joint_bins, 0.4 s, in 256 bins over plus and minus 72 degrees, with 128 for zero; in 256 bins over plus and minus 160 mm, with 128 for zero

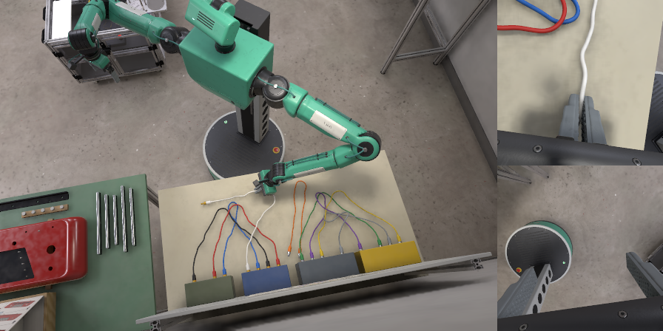R joints 45 89 -13 129 -69 114 -137, 347 -433 375, 0 0 -100, 0 -100 0, 110. L joints 75 89 -119 134 46 -32 17, 363 336 24, 36 -33 -87, -69 -72 -1, 5. Torso joints 676. Base. Camera 729 568 1546, -28 -21 -94, -53 84 -3

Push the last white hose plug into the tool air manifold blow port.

128 128 128 128 128 128 128 255 127 127 127 127 126 130 129 0 128 128 128 128
